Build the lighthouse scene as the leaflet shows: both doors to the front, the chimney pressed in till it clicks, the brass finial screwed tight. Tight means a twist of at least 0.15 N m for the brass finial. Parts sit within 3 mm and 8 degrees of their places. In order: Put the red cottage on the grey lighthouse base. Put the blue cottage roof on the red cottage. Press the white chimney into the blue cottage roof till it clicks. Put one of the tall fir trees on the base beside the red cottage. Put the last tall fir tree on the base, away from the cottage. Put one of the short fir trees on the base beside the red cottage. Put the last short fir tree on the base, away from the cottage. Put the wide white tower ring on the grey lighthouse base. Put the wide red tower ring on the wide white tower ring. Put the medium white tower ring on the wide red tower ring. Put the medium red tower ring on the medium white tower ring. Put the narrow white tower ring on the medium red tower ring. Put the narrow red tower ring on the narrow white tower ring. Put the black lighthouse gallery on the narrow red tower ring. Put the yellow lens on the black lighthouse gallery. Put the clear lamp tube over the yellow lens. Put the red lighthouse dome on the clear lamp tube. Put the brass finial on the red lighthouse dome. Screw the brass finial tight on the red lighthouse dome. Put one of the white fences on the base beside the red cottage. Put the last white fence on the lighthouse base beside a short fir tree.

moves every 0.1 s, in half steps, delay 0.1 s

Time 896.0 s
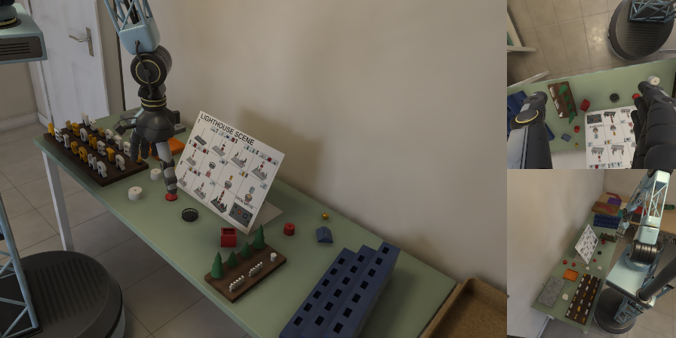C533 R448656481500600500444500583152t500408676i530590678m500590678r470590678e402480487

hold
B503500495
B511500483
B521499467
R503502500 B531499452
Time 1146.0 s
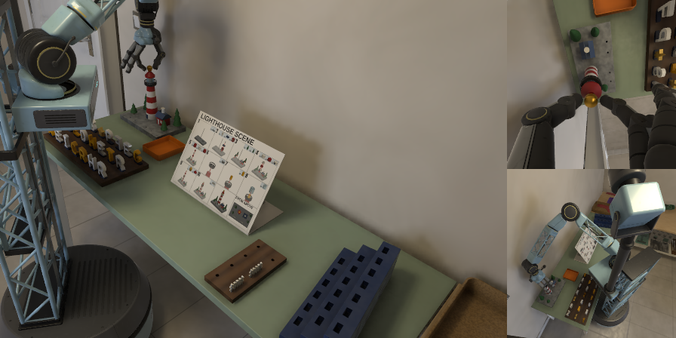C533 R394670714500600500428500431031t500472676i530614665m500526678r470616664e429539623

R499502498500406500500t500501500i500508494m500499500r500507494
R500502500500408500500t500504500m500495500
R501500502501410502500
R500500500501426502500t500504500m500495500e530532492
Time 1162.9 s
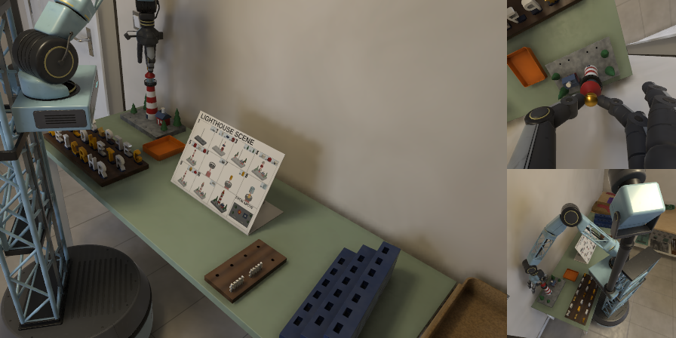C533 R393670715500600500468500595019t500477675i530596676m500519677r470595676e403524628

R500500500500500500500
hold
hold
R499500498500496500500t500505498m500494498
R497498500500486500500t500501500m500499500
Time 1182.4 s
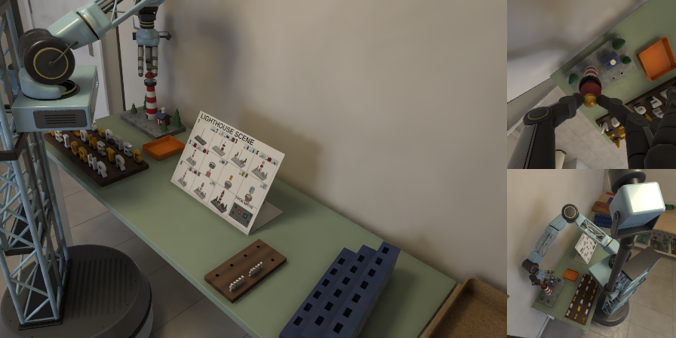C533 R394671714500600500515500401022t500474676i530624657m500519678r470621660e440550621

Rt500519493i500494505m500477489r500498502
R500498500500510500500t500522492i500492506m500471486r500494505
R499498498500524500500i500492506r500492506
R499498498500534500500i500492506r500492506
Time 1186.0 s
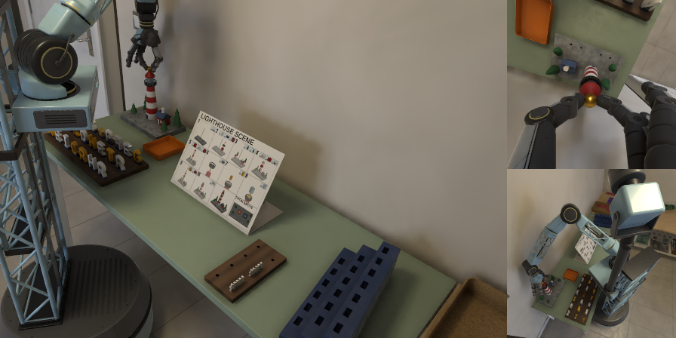C533 R392671714500600500412500548018t500476676i530595676m500517677r470603673e414529626

R500500500
hold
hold
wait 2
R499498498500516500500
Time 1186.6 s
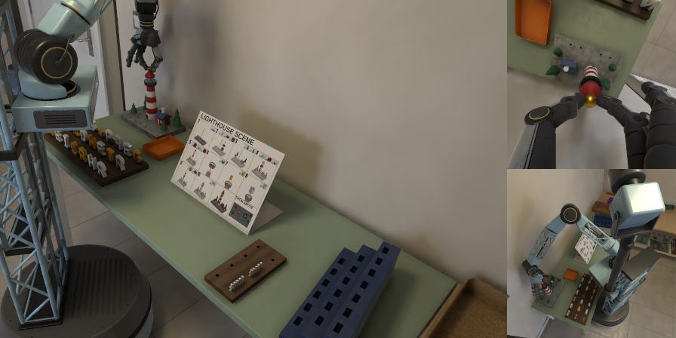C533 R392671714500600500412500548018t500476676i530595676m500517677r470603673e413529627

R500498500500530500500t500521491m500472487
R500500500500536500500
R500500500500536500500
R500500500500536500500
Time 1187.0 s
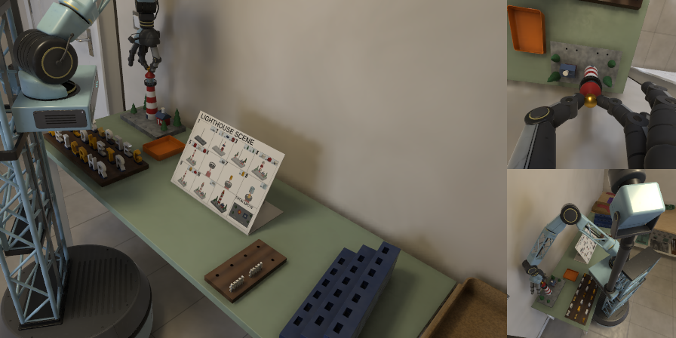C533 R392671714500600500424500565017t500477675i530595676m500517677r470603673e411528627

R500498500500538500500
R500498500500538500500
R500500500500536500500
R500500500500536500500
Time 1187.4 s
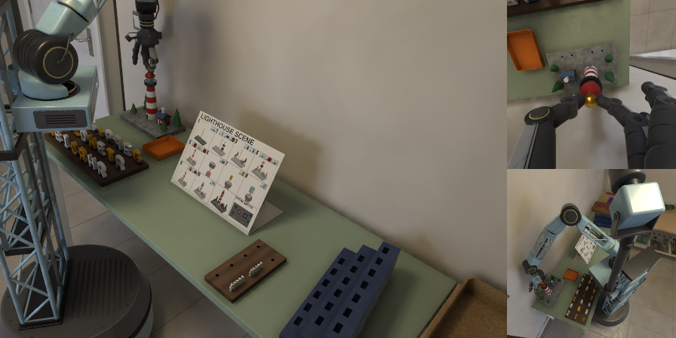C533 R393671715500600500447500585017t500477675i530595676m500517677r470603673e407526628

R500498500500536500500
R501498502499536498500
R501498502499534498500
R500498500502522499500
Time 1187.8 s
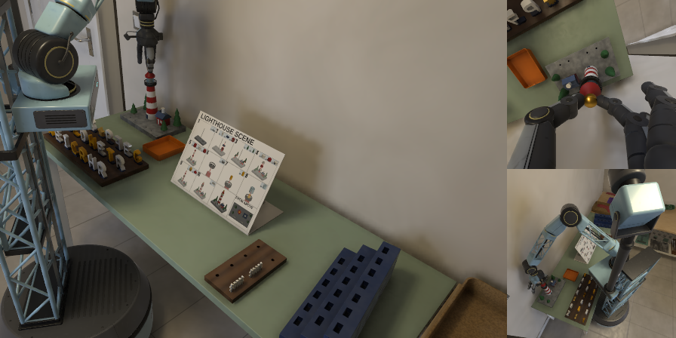C533 R393671715500600499470501595017t500477675i530595676m500517677r470603673e403525629

hold
R500498500500502500500
hold
hold
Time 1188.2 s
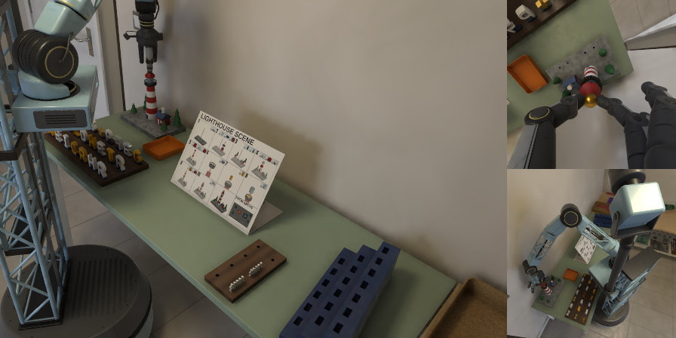C533 R393671715500600500473501596017t500477675i530595676m500517677r470603673e402524629

R500500500500502500500t500515494m500478491r500504498
Rt500505498m500492497r500501499
Rt500499500m500500501r500500499
R500500500500500500500m500501500r500499501
Rr500496503
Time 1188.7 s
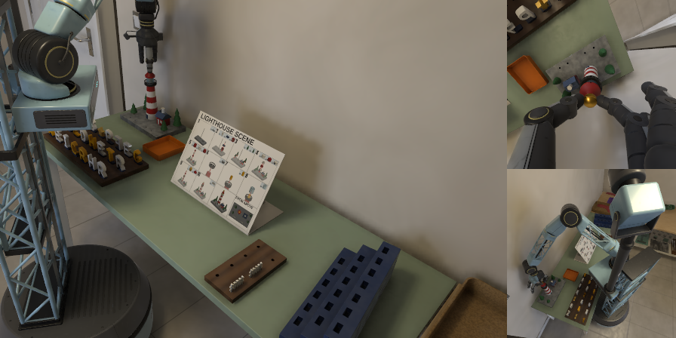C533 R393671715500600500474500597021t500475676i530595676m500518678r470603673e402524629

Rt500500499m500501500r500498502
Rt500497500i500504498m500504500r500502499
Rt500494500i500512494m500508500r500510493
Rt500493500i500520489m500508500r500513491
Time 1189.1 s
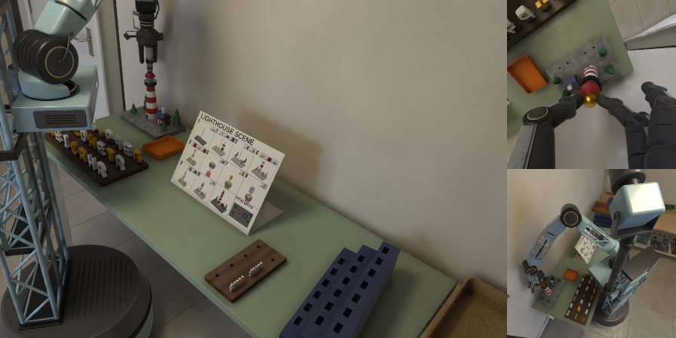C533 R393671715500600500474500597025t500473675i530596675m500521678r470603673e402524629

Rt500496500i500520488m500505500r500516488
Rt500502500i500519486m500501500r500518486
R500498500500496500500i500511491m500495499r500514489
R499498498500488500500t500500501i500507494m500499500
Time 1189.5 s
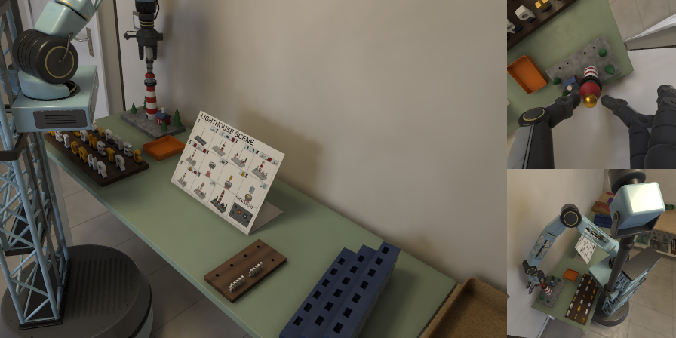C533 R393671715500600500474500596034t500469676i530620661m500527678r470619662e402525629

R500498497500460500500t500499500
R500500497500432500500t500506498i500498502m500493498r500499500
R502500499500420500500t500502500i500500499m500501501r500501499
R502498499500418500500i500500499m500500501
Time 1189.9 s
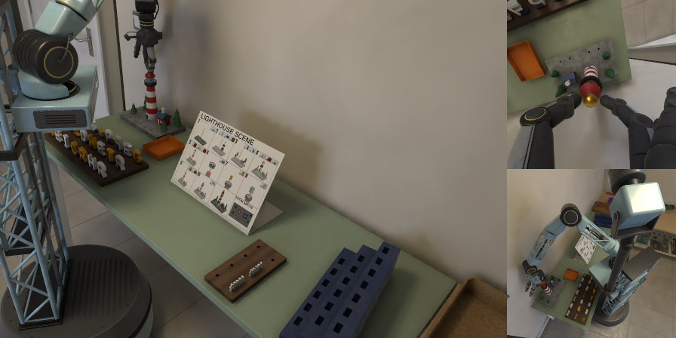C533 R393671715500600500442500582027t500472675i530624658m500523677r470623659e408526628

R500498497500418500500t500502501i500502498m500499501
R500500497500422500500t500504500m500496500e542522490
R500500497500450500500t500505500m500495500
R500500500500480500500t500505500m500496500
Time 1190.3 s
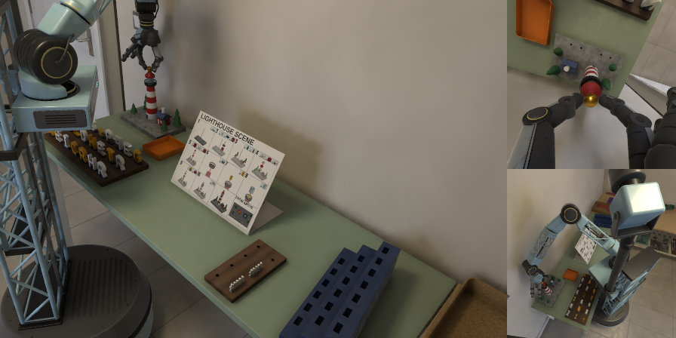C533 R393671714500600500407500537024t500475676i530625656m500521678r470625657e415530626

R497500500500496500500t500504500m500501500
Rt500506498i500497503m500489496r500497502
R500500500t500514494i500493506m500478491r500493506
Rt500520491i500493506m500469485r500493506
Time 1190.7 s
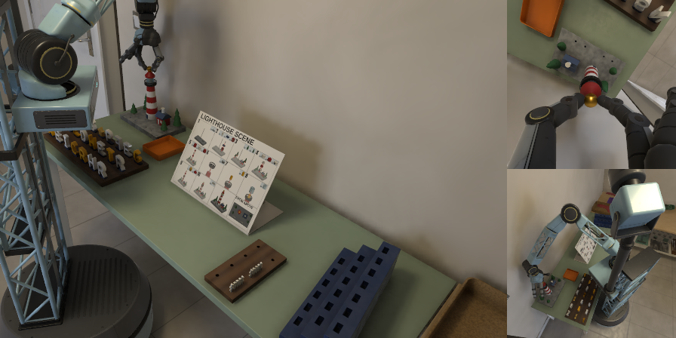C533 R393671714500600500406500533020t500477676i530624658m500519678r470623658e416530626

R500498500500502500500i500492506m500471486r500492506
R500498500500514500500t500520492i500492506m500471486r500492506
R500498500500528500500t500520492i500492506r500492506
R500498500500536500500i500492505r500492505
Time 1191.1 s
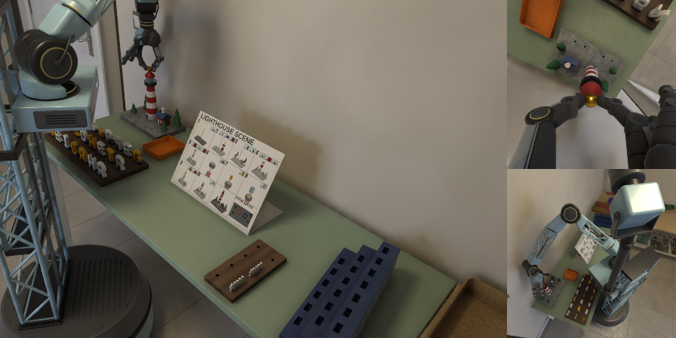C533 R393671714500600500408500539017t500477675i530614665m500518677r470614666e414530626

R500500500500538500500i500492505r500492505
R500498500500538500500i500492505r500492505
R499498498500538500500i500492505r500492505
R499498498500536500500i500492505r500492504
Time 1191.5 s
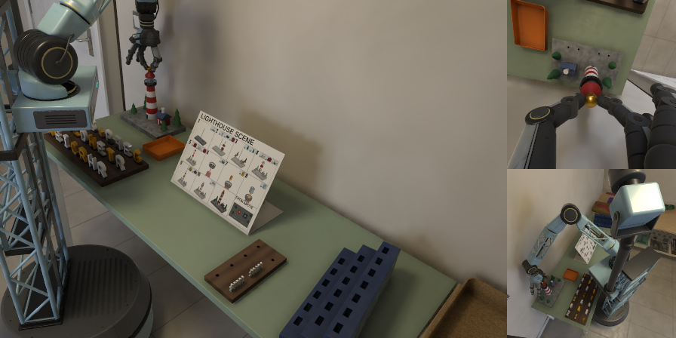C533 R393671714500600500422500563017t500478675i530605671m500518677r470604672e411528627

R500498500500536500500
R500498500500538500500
R500498500502538499500i500499500r500496501
R500498500502538499500
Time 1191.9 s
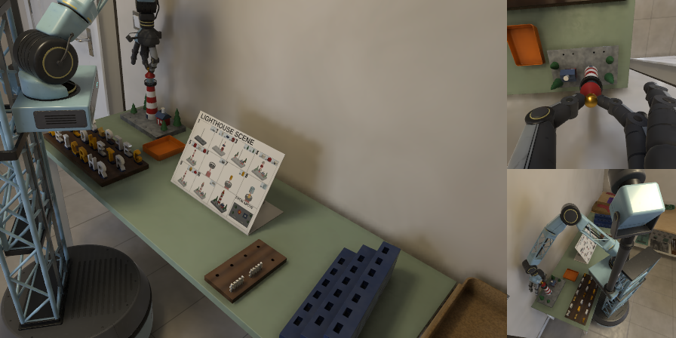C533 R393671714500600500441500581017t500478675i530598675m500518677r470597675e407526628

R500498500500534500500
R500498500500522500500i500498501
hold
hold
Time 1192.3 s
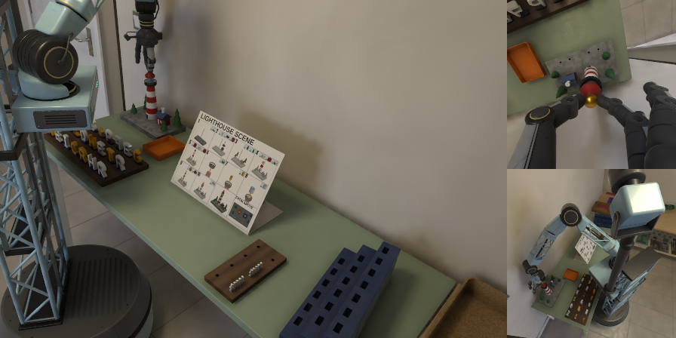C533 R392671714500600500458500591017t500478675i530597676m500518677r470594676e405525628

R501500502500502500500t500515494m500477490
R501500502500504500500t500505498i500501500m500492497
Rt500499500i500501499m500501500
R503500500500500500500
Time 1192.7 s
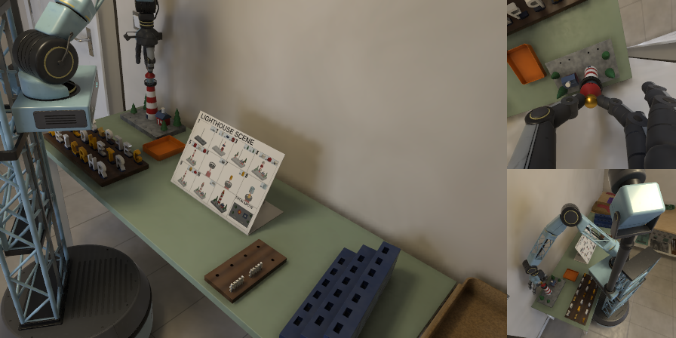C533 R392671715500600500459500591019t500477675i530597676m500518677r470594676e404525628

Rm500501500
R500500500t500499500
Rt500497500i500504498m500503500r500504498
Rt500495500m500505500
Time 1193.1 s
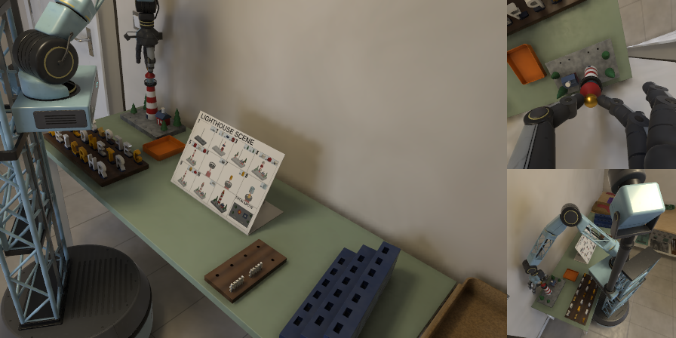C533 R392671715500600500458500591023t500475676i530597675m500521678r470594676e405525628

hold
Rt500498500i500508496r500509496
R500496497t500501500i500514491m500501500r500514493
R500480494i500516490r500520488
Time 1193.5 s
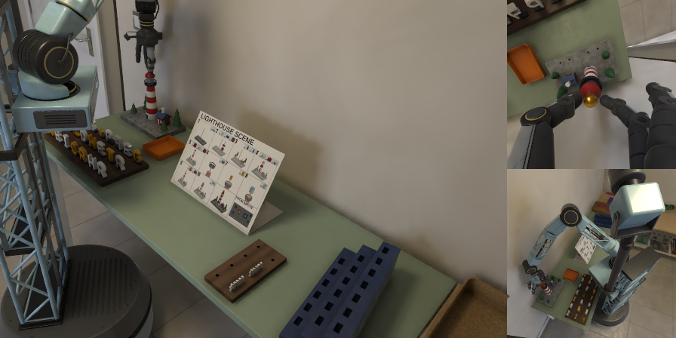C533 R393671715500600500458500591031t500471676i530606671m500525678r470604671e404525628

R504462486i500515489r500518488
R520456459500498500500i500511492r500513490
R538462430i500509493m500499500r500508493
R552476404500498500500t500504500m500496500r500503497
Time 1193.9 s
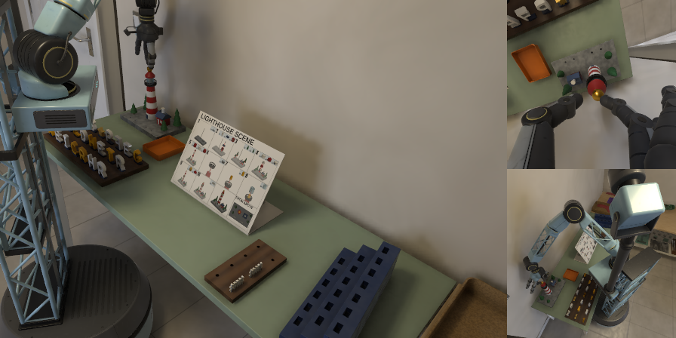C533 R397663707500600500458500591029t500473675i530623659m500525678r470621660e405518619

R556488391500496497500
R556500385t500501500m500500501
R558508384500496500500t500504499i500498501m500493498r500503498
R559512382500496500500t500500501i500499500m500499500r500504497e519474428
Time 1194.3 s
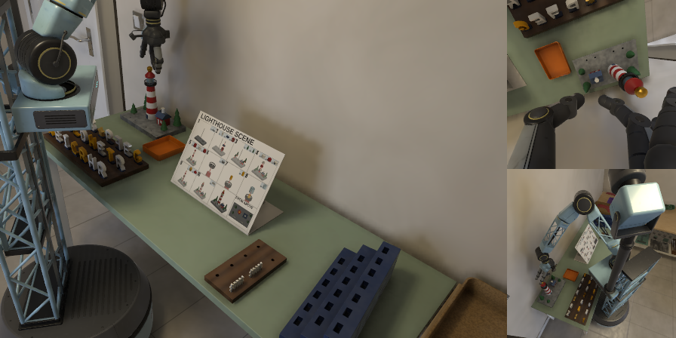C533 R409662684502600501455499589023t500476675i530624657m500522678r470622660e407509603

R561512381t500502500m500495499r500503497
R559514382499498498500t500507498i500495504m500489497r500498502
R558516386499496498500t500501500i500501499m500499500r500501499
R555518386499496498500m500504501r500503497
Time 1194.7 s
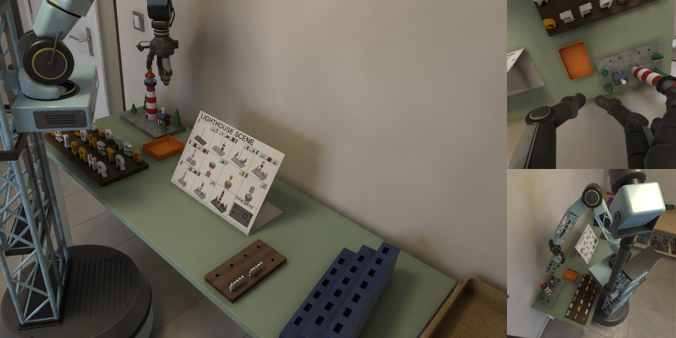C533 R422665659502600502453499588010t500480675i530621659m500513676r470622660e410504588

R552522386500496500500r500503497
R554524385i500502499r500503497
R556524385500496497500
R559524385500496497500r500504496
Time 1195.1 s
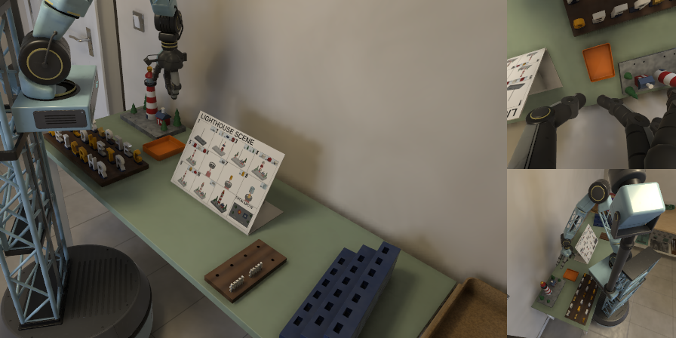C533 R434670635503600503450499587019t500478676i530625656m500520678r470622660e413502576

R556522385500496497500
R558522384502496499500
R555520386503492497500
R549518394503490497500
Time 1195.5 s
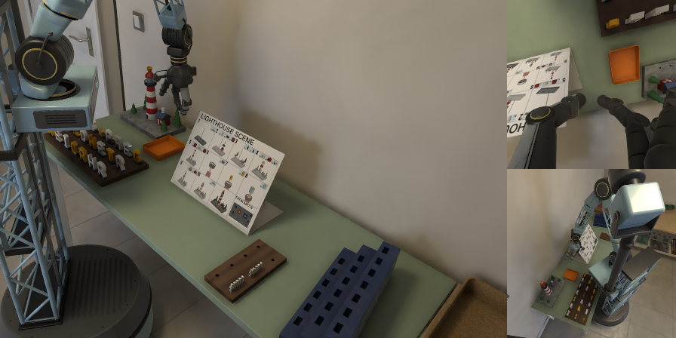C533 R446675611504600505447498585019t500478676i530625657m500520678r470622660e418502562

R544516401503490497500
R544518404503490497500
R547518401502492496500
R548520400502494496500
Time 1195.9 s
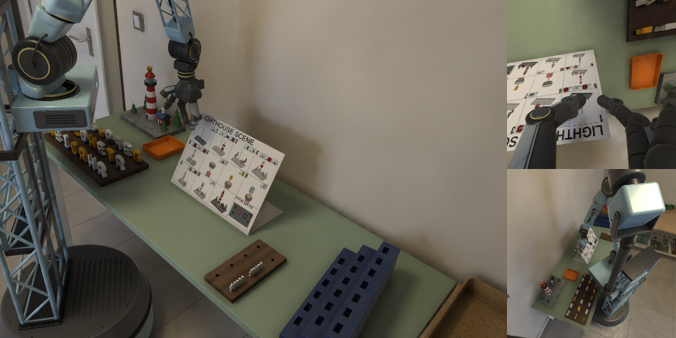C533 R456679591505600508440496580019t500478676i530625657m500520678r470622660e423505547

R548518400503494497500
R550518401503494497500
R549518407503492497500e512522429
R549518413503492497500e510520441
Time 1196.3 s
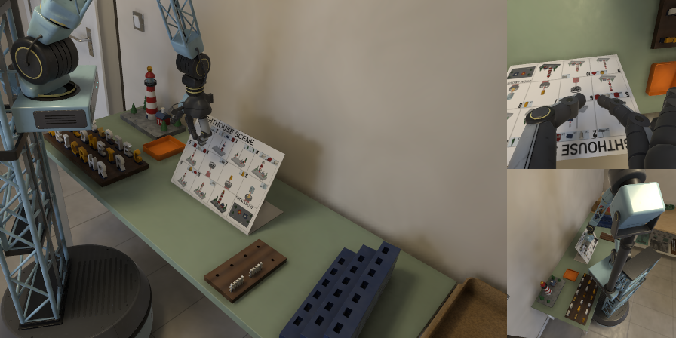C533 R467683570506599511436495577019t500478676i530625657m500520678r470622660e426510529

R549520413503492497500e509526431
R550522401503492497500e508534411
R550526393503492497500
R552526389503494497500
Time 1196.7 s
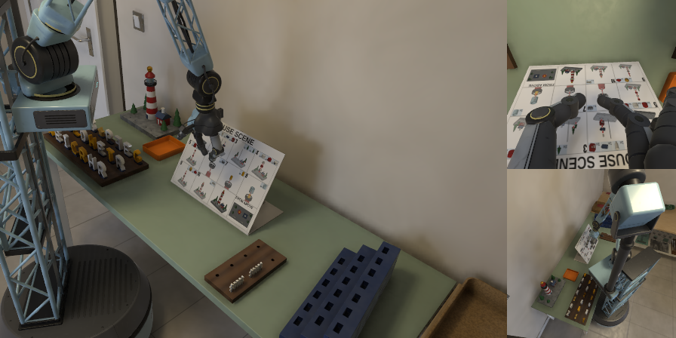C533 R476687553506599514432494573019t500478676i530625657m500520678r470622660e428514516

R555528386502496499500
R558528384502496499500
R558526386
R556526385500498497500
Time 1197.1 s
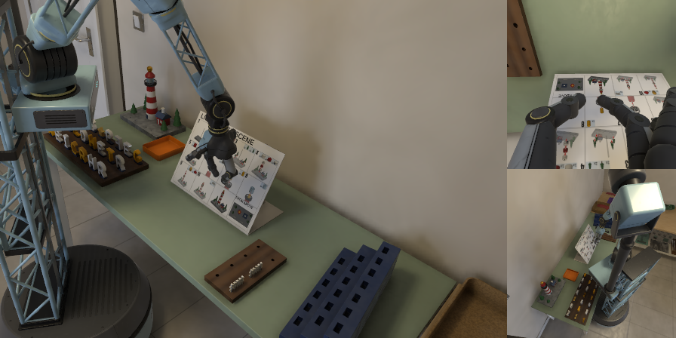C533 R490693527505599516429493570019t500478676i530625657m500520678r470622660e427529488

R555526386500498497500
R554528385500498497500
R554530385
R553532388500498497500
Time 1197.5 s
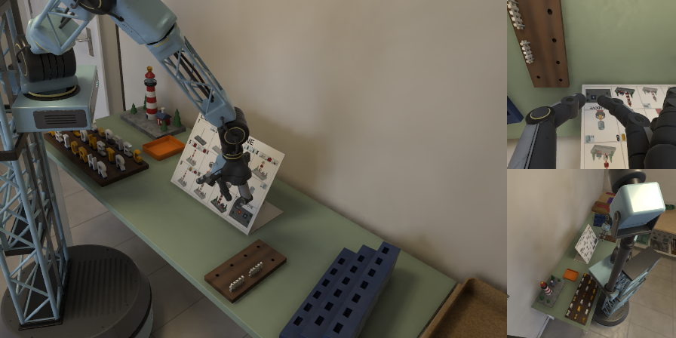C533 R502699502506598517428493569019t500478676i530625657m500520678r470622660e425543472

R555536392
R552540395499498498500
R548544400499498498500
R543546415
